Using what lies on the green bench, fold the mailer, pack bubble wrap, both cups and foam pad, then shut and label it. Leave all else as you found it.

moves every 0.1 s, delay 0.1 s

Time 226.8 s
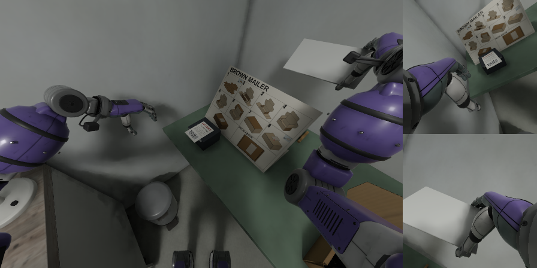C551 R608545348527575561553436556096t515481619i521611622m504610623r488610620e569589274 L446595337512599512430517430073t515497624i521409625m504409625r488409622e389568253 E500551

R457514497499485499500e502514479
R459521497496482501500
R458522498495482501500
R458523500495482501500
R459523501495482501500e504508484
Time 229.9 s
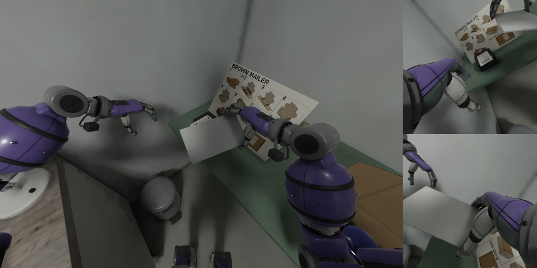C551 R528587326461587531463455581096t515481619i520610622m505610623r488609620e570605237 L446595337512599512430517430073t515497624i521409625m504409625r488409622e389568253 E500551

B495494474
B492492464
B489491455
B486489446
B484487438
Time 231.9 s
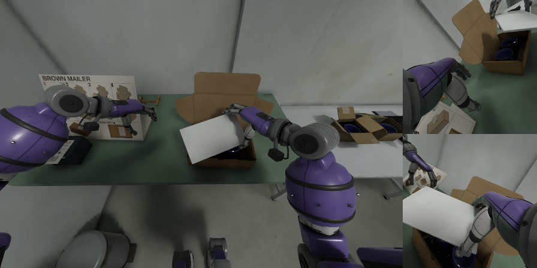C551 R528587326461587531463455581096t515481619i521611622m504611623r488609620e569605239 L446595337511599512430516430073t515497624i521409625m504409625r488409622e388568252 E500551

B495496481
B498498490
hold
hold
hold
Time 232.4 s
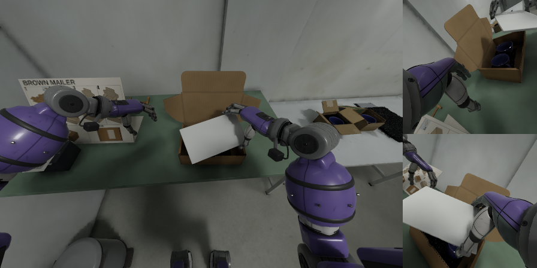C551 R528587326461587531463455581096t515481619i521611622m504611623r488609620e570605237 L446595337512599512430517430073t515497624i521409625m504409625r488409622e389568253 E500551

hold
hold
hold
R500506506495505499500
R501513511489510498500t500504501i499493503m499499500
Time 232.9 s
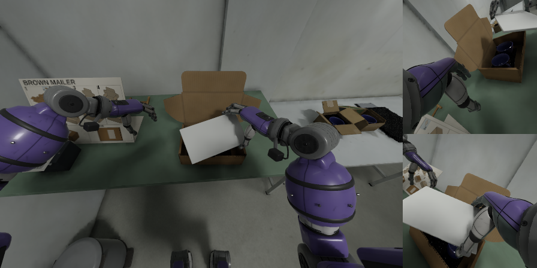C551 R528588326461587530463455582096t515481619i521611622m504611623r488609620e570605238 L446595337512599512430517430073t515497624i521409625m504409625r488409622e389568253 E500551

R501515515487511498500
R500515516487511498500
R501515515487512498500e495497519
R502515514488512498500e502495517
R502517513488511498500t498504501m501499500r501497501e499495516
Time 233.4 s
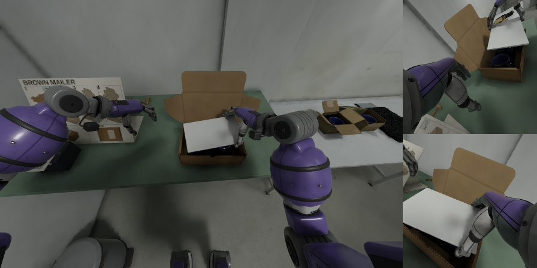C551 R529596333469594516481478596096t516481619i520611622m503611622r488609620e565604247 L446595337512599512430517430073t515497624i521409625m504409625r488409622e389568253 E500551

R501519511487511498500e494497515
R500520509487512498500e497496514
R500519506489510498500e503496511
R501520504494506499500e504498503
R500521502
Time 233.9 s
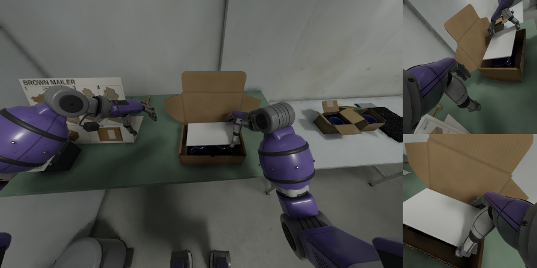C551 R529606338474596500500500600096t515481619i521610622m504611622r488609620e565601255 L446595337512599512430517430073t515497624i521409625m504409625r488409622e389567253 E500551

R501521501
R501520501500500500500
R500520501
R500518500t497504501i500494502r500497501
R500514500
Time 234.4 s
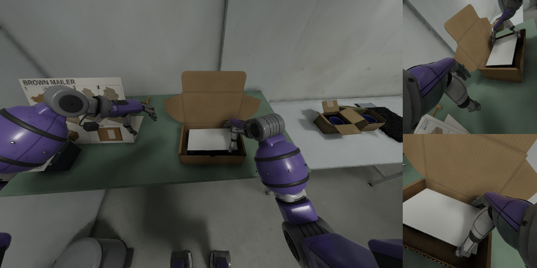C551 R529617338474596500501500600096t515481619i521610622m504611622r488609620e565603251 L446595337512599512430517430073t515497624i521409625m504409625r488409622e389568253 E500551

R500510500t502503501i500496501r500498501
R499506500t499501500i500499500r500499500
Rt500499500i500501500m500501500r500500499
Rt499499499m500502499r500501499
Rt499498499i500501499m500502498r500502499
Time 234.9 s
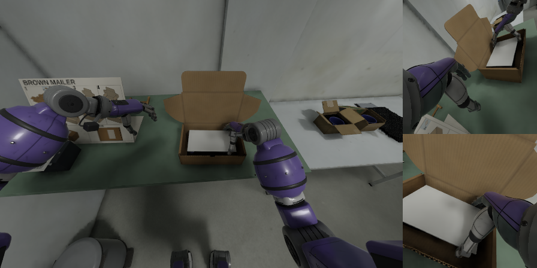C551 R529621338474596500501500600096t515479618i521613621m504612622r488610619e565604249 L446595337512599512430517430073t515497624i521409625m504409625r488409622e389568253 E500551

Rt503497499i500502499m500503498r500503499
Rt505494497i500506495m500506496r500507496
Rt502495497i500507495r500507495
Rt496499499i500504496m500504498
Rt496501500
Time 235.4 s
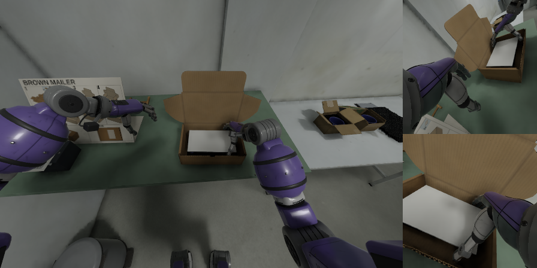C551 R529621338474596500501500600096t517474615i521619616m504618618r488618614e565604249 L446595337512599512430517430073t515497624i521409625m504409625r488409622e389568253 E500551

R500499500r500501500
R501495500
R500487500
R498471500502500499500i500499501
R496456499504500498500
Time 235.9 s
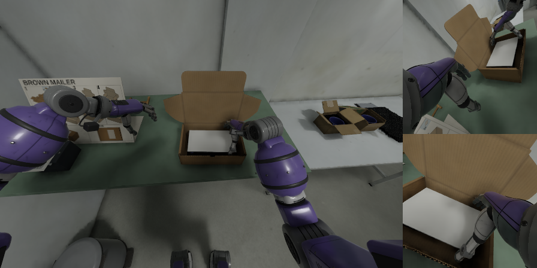C551 R529615338474597501501499600096t515475616i521619616m504619618r488619614e565603251 L446595337512599512430517430073t515497624i521409625m504409625r488409622e389568253 E500551

R495449501508500496500
R495449503511499494500t500502501i500497502m500497502r500497502
R495448506513499494500t500505503i500494503m500495503r500495503
R495449507513499494500t500508505i500492505m500493505r500493505
R495449508513499493500t500511506i500489506m500489506r500489506
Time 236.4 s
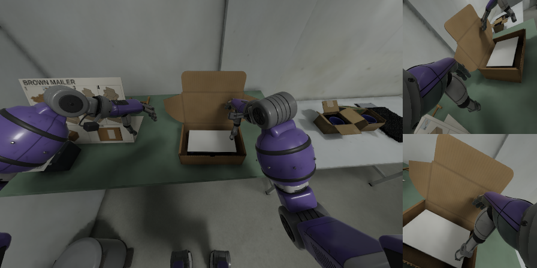C551 R527590341482597518499481598096t515478618i521614619m504615620r488615616e565600259 L446595337512599512430517430073t515497624i521409625m504409625r488409622e389568253 E500551

R495450507513499493500i500490505m500488504r500488504
R494449507514499494500t500507503i500489503m500488502r500488502
R494452507513499494500t500509503i500491502m500489501r500489501
R494452512512499494500t500510502i500491501m500488501r500487500
R494454517509499496500t500508501i500489500m500488500r500488500e506469533
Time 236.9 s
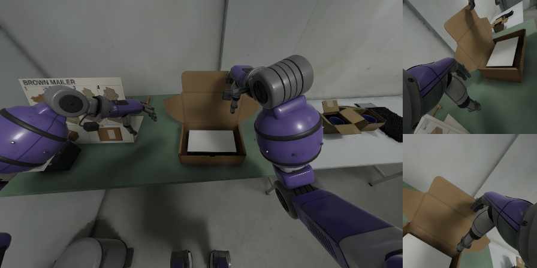C551 R524561346494590543493457590086t515494625i521597626m504595626r488595622e562589277 L446595337512599512430517430073t515497624i521409625m504409625r488409622e389568253 E500551

R496461525505500498500t500507500i500489500m500488500r500488500e507466532
R499472530t500510500i500489500m500488500r500488500
R499483524t500510500i500488500m500488500r500488500
R499492513t500509500i500489500m500489500r500494500
R500497505t500509500i500495500m500494500r500495500
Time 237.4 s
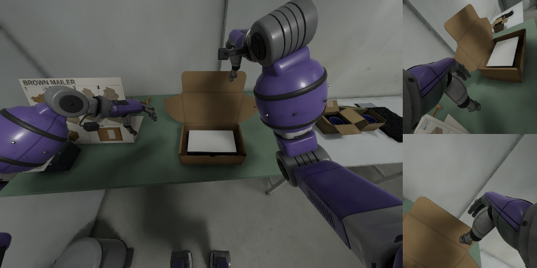C551 R523548358496589546492454588056t515507625i521579626m504577626r488577622e563577288 L446595337512599512430517430073t515497624i521409625m504409625r488409622e389568253 E500551

Rt500509500i500495500m500497500r500496500
Rt500510500
Rt500501499m500499499
Rt500501500m500499500
R499507504t500501500
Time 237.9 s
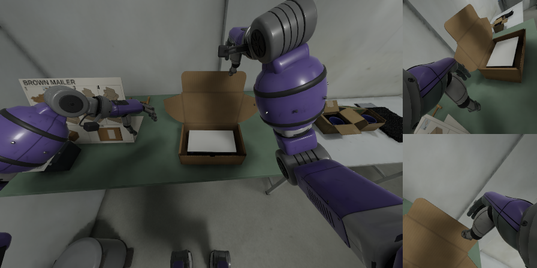C551 R523547358496588547493453588040t515517624i521573626m504572625r488573622e563577288 L446595337512599512430517430073t515497624i521409625m504409625r488409622e389568253 E500551

R499517510t501510499i500495499m500498500r499499500
R499524515t500504500i500498500m500499500
R500525515t500506499i500496499m500497499r500495500
R500522510t500499500i500501500m500499500r500496500
R500517503t500505500i500495500m500494500r500495500
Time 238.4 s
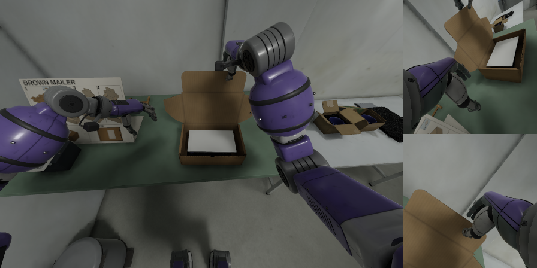C551 R523558364496589546492453588030t515524624i521569625m504570625r487569622e563581284 L446595337512599512430517430073t515497624i521409625m504409625r488409622e389568253 E500551

R500511499t500509501i500490501m500490501r500492500
R500505498t500511500i500489500m500488500r500490500
Rt500507500i500495500m500494500r500495500e510496501
Rt500505500i500496500m500496500r500496500e521489504
R500500500t500506498i500495499m500498499e527483506
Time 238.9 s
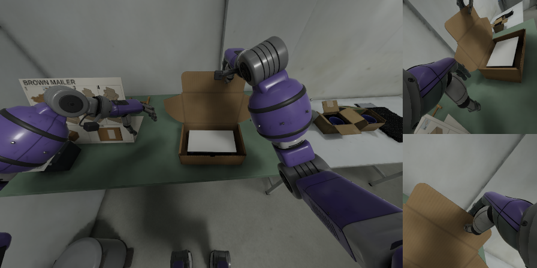C551 R523561364496588547493453588010t515534624i521559625m505558626r487559622e565583283 L446595337512599512430517430073t515497624i521409625m504409625r488409622e389568253 E500551

Rt501516494i500489496m500494497e527482505
R500501497504499501500t503525489i499484494m500491496r500493500e523489499
R500502493510499501500t505535481i499479490m500489495
R500502490514500501500
R500503489514500501500t505532482i500479490r501493497
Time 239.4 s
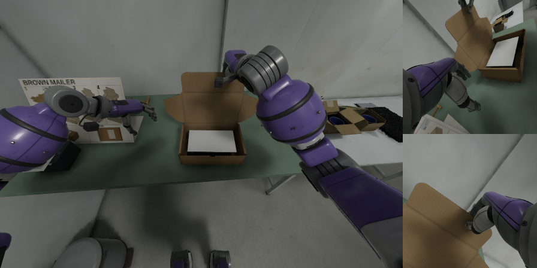C551 R523561362495582557493443582000t515541623i520555624m504553624r487553622e578579280 L446595337512599512430517430073t515497624i521409625m504409625r488409622e389568253 E500551

R500504490513500501500i500479490r501492496
R500505492512500502500m501490495
R500507492513500502500r502493497
R500509492514500501500
R500510491516500501500e504518471
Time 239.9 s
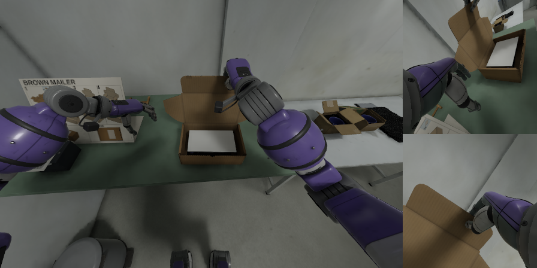C551 R522562358493567574494425566000t515541622i520555624m504553624r487553622e581588269 L446595337512599512430517430073t515497624i521409625m504409625r488409622e389568253 E500551

R500512492516501502500e501519469
R500513492515501502500
R500514493514500502500t504530484
R500514494513500502500
R500514494513500502500
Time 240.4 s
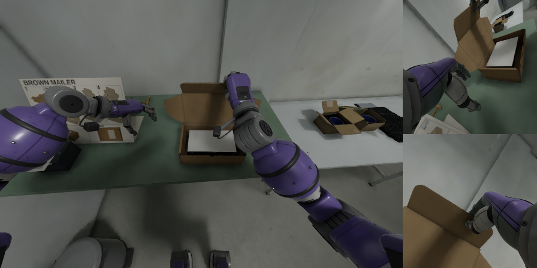C551 R522565353491544589496410544000t515542622i520554625m504554624r488553622e580597254 L446595337512599512430517430073t515497624i521409625m504409625r488409622e389568253 E500551

R500514495512501502500
R500515496512501502500
R500516496511501501500e484512477
R500516496511500501500e492506484
R501518496512500502500e497503490
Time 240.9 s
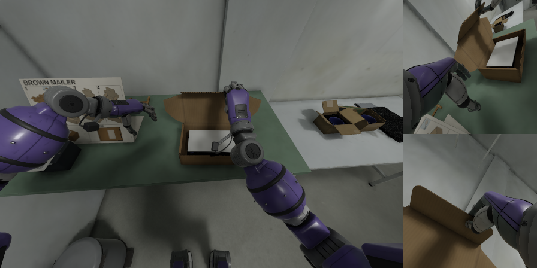C551 R523570350491523597497403523000t515542622i520554624m504554624r488553622e573603242 L446595337512599512430517430073t515497624i521409625m504409625r488409622e389568253 E500551

R500521496514501502500
R500523496514500502500
R500521498513499502500
R500521500511500502500
R500519501508500501500t505531483i500482491m501490495r501493496
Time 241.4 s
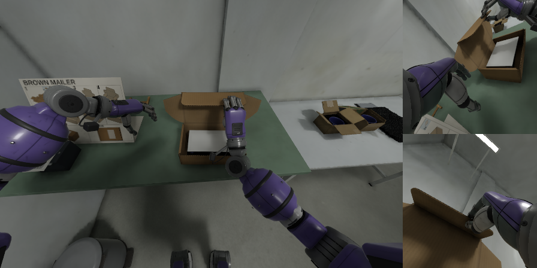C551 R522577348491500600500400500000t515541623i520552624m504553624r488553622e576602243 L446595337512599512430517430073t515497624i521409625m504409625r488409622e389568253 E500551

R500508501501500501500
R500492502493500500500
R500480504487500500500i499484492r500495497
R500474506483500499500e480510482
R499478505486500499500t502517493i499492497m501495498r500497499
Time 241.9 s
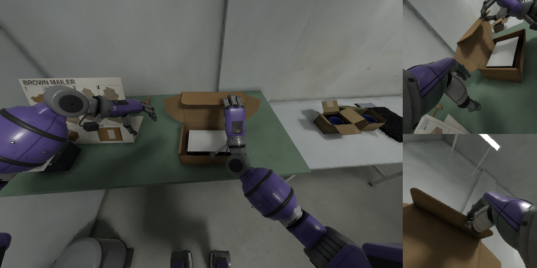C551 R522574350491511599499401511000t516540623i524551624m504552623r487552621e573603241 L446595337512599512430517430073t515497624i521409625m504409625r488409622e388568253 E500551

R499487501t499500500i497499500m500501500r501500500
R500497500498500500500t499499500i497501500r500501500
Rt499498500i499501499m500501499r500502500
Rt499498499i499501499m500502499r500502500
R500500500t499498500i499502500m500503500r501503500
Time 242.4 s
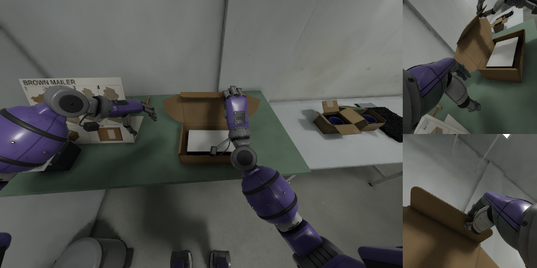C551 R522571350491518598498402518002t515538623i521555624m504554623r487554621e569605239 L446595337512599512430517430073t515497624i521409625m504409625r488409622e389568253 E500551

Rt500491500i499510500m500510501r501509500
Rt500490501i500514500m500511501r500509500
Ri500514500m500508501r499509500
Ri501506501m500504501r499506500
R500496496t500494501i501503501m500505501r500508500
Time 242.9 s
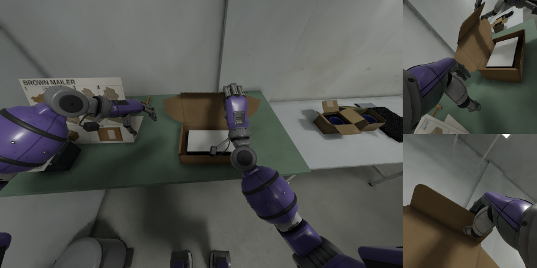C551 R522571350491518598499402518026t515527624i521571625m504567625r487567622e569605239 L446595337512599512430517430073t515497624i521409625m504409625r488409622e389568253 E500551

R500490488499500500500t500494501i500502501m500506501
R500483478498500500500t500494500i500503500m500505500r500505500
R500479469497500500500t501495500i500504500m500505500r500504500
R500482473
R500491487i500501500
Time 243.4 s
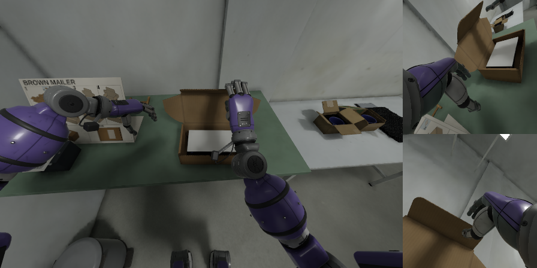C551 R522564340491521597499402521039t515520624i521575625m504574625r487575622e568606232 L446595337512599512430517430073t515497624i521409625m504409625r488409622e389568253 E500551

Rt500499500
hold
hold
R508502499497499507500t500498500i500502500m500502500r500502500
R517505499494498514500
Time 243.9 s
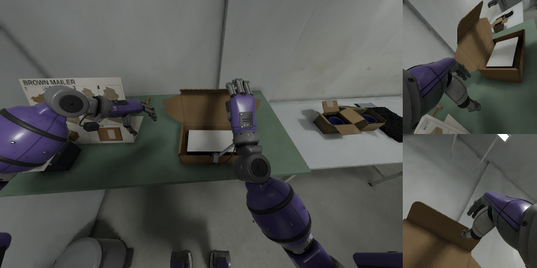C551 R522562338491521597499402521042t515518624i521575625m504575625r488576622e568606230 L446595337512599512430517430073t515497624i521409625m504409625r488409622e389568253 E500551

R521506499493498517500t500497500i500503500m500503500r500503500
R520506500493498517500
R519505500493499517500t500497500i500503500m500503500r500503500e507498493
R519505499493499518500r500502500e509497494
R520506499493499517500t500496500i500503500m500503500r500503500e509497494
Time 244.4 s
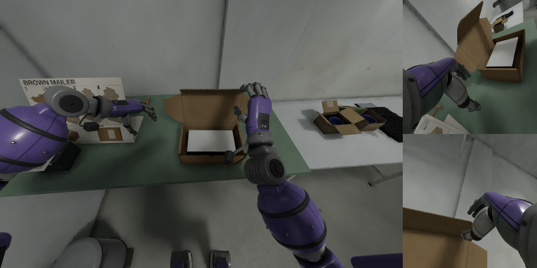C551 R533566337478529593531412535050t515514625i521580625m504580626r487580622e572605226 L446595337512599512430517430073t515497624i521409625m504409625r488409622e389568253 E500551

R521507500493498517500t500498500 L500500500500499499500
R520506501493498517500t500497500i500503500m500503500r500503500 L500498501500495494500
R520506500493499517500 L500497503499491489500
R520507499493499517500t500496500i500504500m500503500r500504500 L500498503499489487500
R520507499493499517500t500498500i500502500r500502500 L501498504499488486500
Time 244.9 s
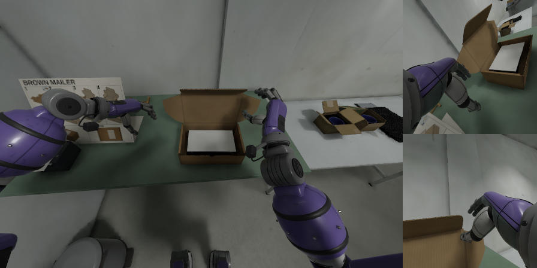C551 R544570337465532588555431547058t515510625i521584625m504584625r487584622e578603222 L447594338523596513441524423073t515497624i521409625m504409625r488409622e388569250 E500551

R519507501493498517500t500496500i500504500m500503500r500503500 L501497504499488486500
R519508502493498517500i500502500 L500496504499488486500
R519509503493499517500t500496500i500503500m500504500r500504500e516492499 L499497504499488486500
R517509504493499517500i500502500e515493500 L500497504499489486500
R517510506492498517500t500497500i500504500m500503500r500504500e513493501 L501498504499489486500
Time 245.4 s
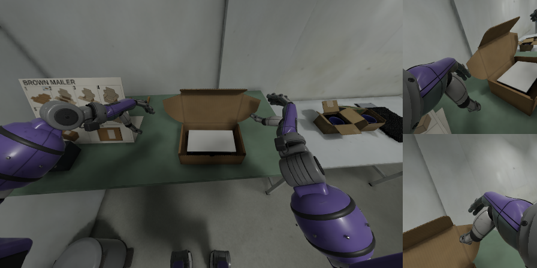C551 R553574338452530583571458556068t515505625i521588625m504589625r487589622e585599220 L448592341544588518467535412073t515497624i521409625m504409625r488409622e389573244 E500551

R516511507492498517500r500502500e511493502 L501498503499488487500
R515512508493499518500e511493503 L500498503499488487500
R513513509493499517500e511494504 L501498503500489487500
R512513510493498517500 L501498503500488486500
R511512511493498516500 L502497503499488486500
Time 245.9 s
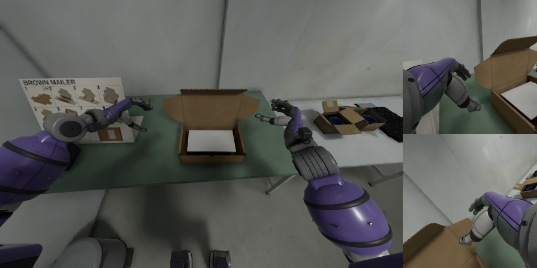C551 R559579342442524578577487562071t515504625i521591625m503590625r487591622e590596222 L448590343558577527492538408073t515497624i521409625m504409625r488409622e392578240 E500551

R510512512495499510500 L502497503499488486500
R510512513498500504500 L502498504499488486500
R509512512 L502499504499488486500
R509511511 L503499503499489487500
R506508507 L503499502499488486500
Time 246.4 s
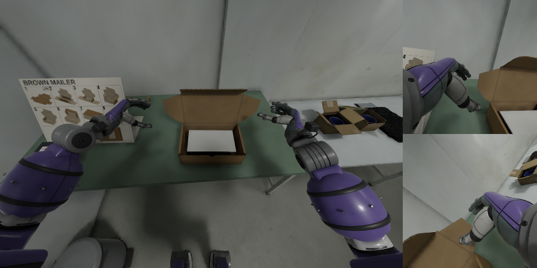C551 R565586349438521576577500563071t515504625i521591625m503590625r487591622e593595226 L450588345569559541525534409073t515497624i521409625m504409625r488409622e403591234 E500551

L504499503499488486500
L504500503499489487500
L504500503499488487500
L504500502499488486500
L505500502499488486500
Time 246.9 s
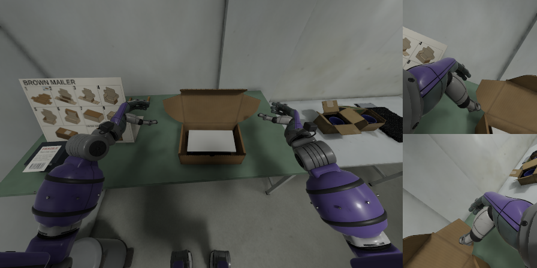C551 R565587349438521576577500563072t515504625i521591625m503590625r487591622e593595226 L452587347572542555551522417073t515497624i521409625m504409625r488409622e423602231 E500551

L505500502499488487500
L505501502499488487500e541511497
L505501502499489486500e535507496
L506501502500489487500e532505497
L506501503500491489500e528504498
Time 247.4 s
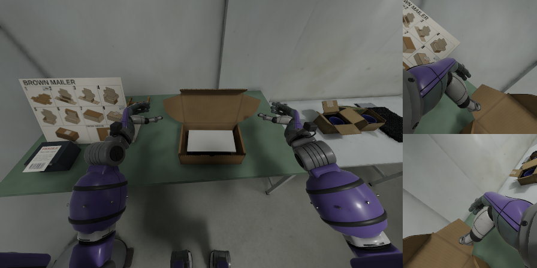C551 R565587349438521576577500563072t515504625i521591625m503590625r487591622e593595226 L454587349568527568569507428073t515497624i521409625m504409625r488409622e440607230 E500551

L506501503499494493500e521502500
L505500503500497496500e510501502
L505500503e502500502
R500500500 L505501503e498500503
L505499503e497499503
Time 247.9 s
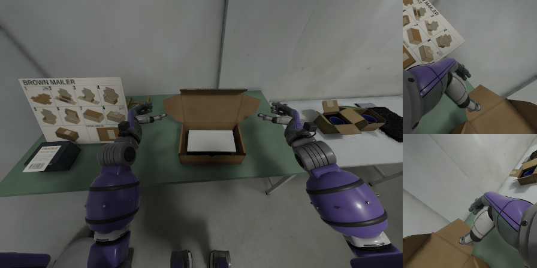C551 R566587349438521576577500563072t515504625i521591625m503590625r487591622e593595226 L457587350565520574575500434073t515497624i521409625m504409625r488409622e448608230 E500551

L503500502e498500502
Le499500502
hold
hold
R494502509r500499500 L511504516499499500500t500497500i500502500m500502500r500502500e500499514
R488504519t500505500i500497500m501498500r500498500 L522508530499498500500t501493501i500505501r500506500e501497526
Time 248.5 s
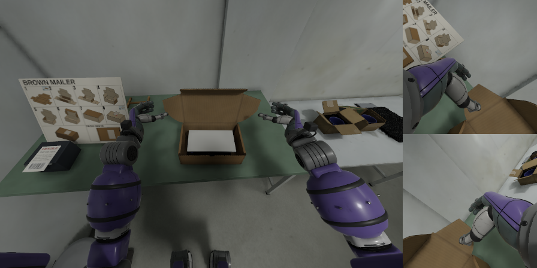C551 R565587349438521576577500563072t515504625i521591625m503590625r487591622e592595228 L458587351564521574575500434073t515497624i521409625m504409625r488409622e448608232 E500551

R485506524499499500500t500501500i500498500 L522509531t500498500i500503500r500502500e501497526
R485506522t500506500i500496500m500497500r500494500 L516507521t500495500i500507500m500506500r500505500e500497518
R486506519t501519499i500489500m500493499r500494500 L510503510t500491500i500511500m500512500r500509500e498498510
R487504516t500503500i500496500m500496500r500496500 L506500504t500490500i500512500m500512500r500512500e497499505
R491503511t500503500i500494500m500492500r500494500 Lt500490500i500512500m500512500r500512500e495500502
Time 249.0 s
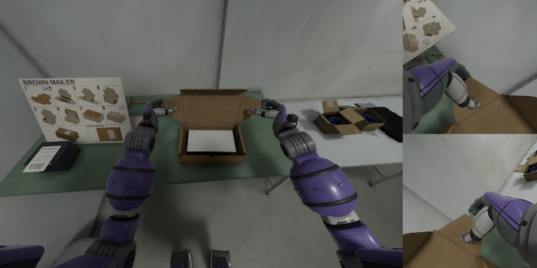C551 R558590361437521575577501564051t515517624i521582626m504584625r487584622e586598239 L467590363563521574576499435052t515488625i521421626m504420626r488419622e447607241 E500551

R496501506t500504500i500493500m500489500r500489500 L500501500t500490500i500513500m500513500r500512500
R499501502t500510500i500488500m500488500r500488500 L498500498t500490500i500513500m500513500r500513500e491499499
Rt500510500i500488500m500488500r500488500 L498500496t500496500i500506500m500506500r500506500e489499498
R501500498t500510500i500487500m500488500r500488500 L498500494500499500500t500495500i500506500m500506500r500506500e493500495
R502499497t500511500i500487500m500488500r500488500 L498500492t500495500i500506500m500506500r500506500e496501493
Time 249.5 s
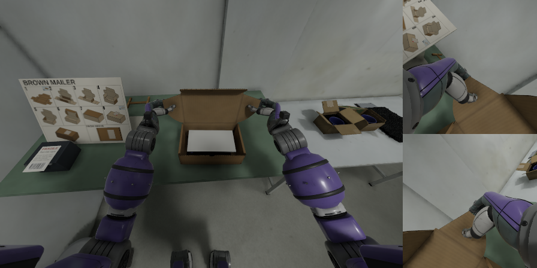C551 R556590363437521575577501564029t515524625i521569626m504568625r487569622e585598240 L467590362563521575576499436024t515475625i521437626m504436626r488436622e444607240 E500551

Rt500511500i500494500m500495500r500494500 L499499494500499500500t500494500i500501500e489499496
R501500499t500499500i500494500m500495500r500499500 Lt500494499m500506499r500506500e480497501
Rt501514495i499492497m500497498r500497499 Lt500493499i500499499m500506499r500506499e475495505
R500501499t503528488i499484493m500493496r501495498 L500500499t500494500m500505500r500501499e477494504
R501500496500501500500t505539480i499479489m500491495r501494498 L501500494500497500500t499500500m500505500e492498497
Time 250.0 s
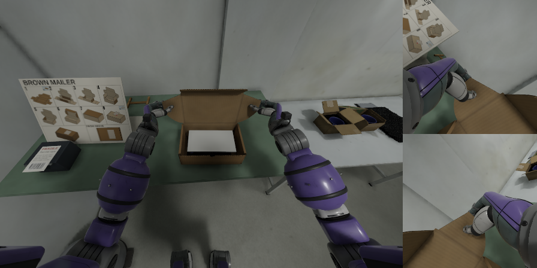C551 R557590362437521575577501564010t515532624i521557625m504557624r487560622e585598239 L466590360562521575577499437010t515467624i521439625m504445625r487442622e434605240 E500551

R502500492500502500500t505533483i499482492 L503499488500494500500t501490497i500506499m500502499r500503499e506503490
R502500488501505500500i499483493m501492497r500496499 L506499484500492500500t503476490i499514495m500506496r501504498e513505487
R500500485501507500500t504529485r500495498 L507498484500491500500t505463481i499520491m501510493r501506497e515505489
R496500484500509500500t505530485i501483493m501491497 L509498486500491500500t505465481m501511493r501507497e514504491
R493499485500510500500t505531484i503482492m500491496 L511498487500492500500t505466482i500514494m501512493e513503493
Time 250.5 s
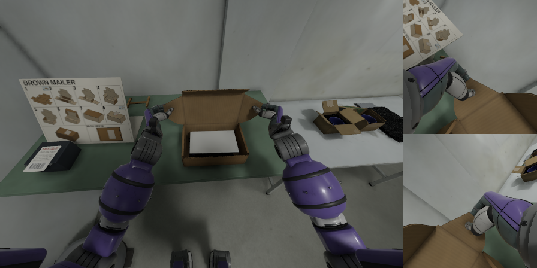C551 R557590357441521578580500560000t514539622i517553623m505554623r488557621e581601235 L468589354554521581583499445001t515463623i520447623m504447625r488442621e438607236 E500551

R489499486500509500500 L514498488500493500500e512502496
R487499487500508500500i502480491m500489495e468510490 L516499489500493500500i499515494m501513493e512502499
R484499488500508501500e472507492 L518499492500494500500t505468483m501514493e511501503
R483499490500507501500e477505494 L519498495500495499500i498515493e509500507
R481499492500506501500t504531484r500499500e482503497 L520498498500496499500e508499511
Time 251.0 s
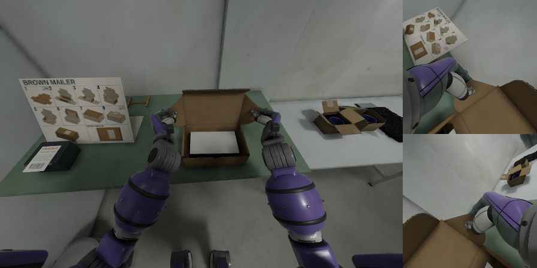C551 R552589350454521587588500547000t515540622i520552624m504552623r488554619e565607229 L474589348542522588590500457000t516460623i521448623m506448624r488447620e444608234 E500551

R481500494500505500500e487502499 L520500500500496500500t505466481m503512494r500500501e508499513
R480500496500504500500t504533482i499482491e489502502 L520500502500496500500e507498516
R479500498500504500500e490501505 L519500502501496500500m502510495r500501500e506498516
R478500501500503501500e491501508 L513503497502499499500e502499505
R477501502501502501500e495500509 L509508491503501499500e497501493
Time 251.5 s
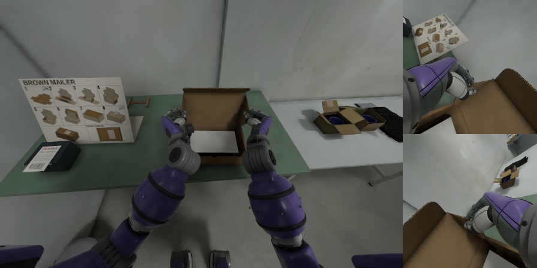C551 R545589347465522591593500536000t517539623i522552624m504552623r488553619e558608228 L482589348533521592594501466000t518461623i525448623m507448624r488448620e447607241 E500551

R482504497502500501500t501533483i497481491e505500503 L508511486504503500500m498514493r500501500
R488507491503498501500t501532483m501488494e515499494 L508514483504504500500
R491511486504496501500e520498487 L508518482504505500500i494517492m497513494
R492512484505496500500e515497482 L507522481504504500500
R492516483505496500500e508498478 L507526482503504500500
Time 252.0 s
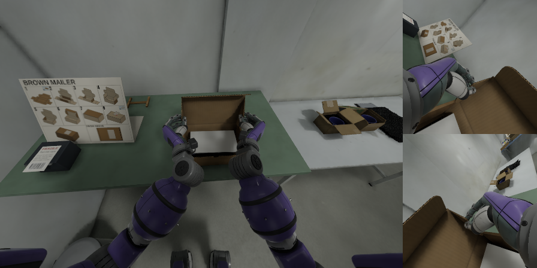C551 R541592345470517594595499530000t516540623i522555625m501554624r488553619e560608227 L482592341531512594595503469000t519459623i526446624m506445626r488448620e445608234 E500551

R493517484504496501500m504487493 L506528484502504500500
R494520485504496501500 L503529487501504500500
R495520486504496500500 L501527491500504500500
R496519489503496500500t502531484i496477489m499486492 L499522495499503501500r501504498
R498517492502496500500 L498516499e497500493
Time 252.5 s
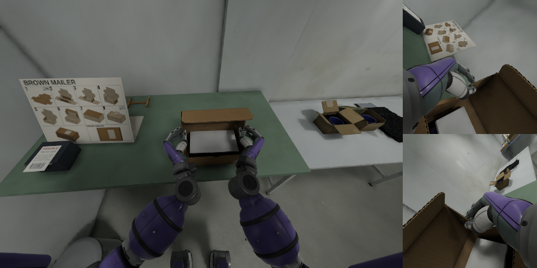C551 R541601335470507595595495530000t515540623i523555625m507555625r488553619e561606215 L482602333532503595594506468000t519459623i527445624m501445626r488447621e440607226 E500551

R499513495502496500500 L498511501498502500500e500500494
R500511498
R499507500
R498506500
hold
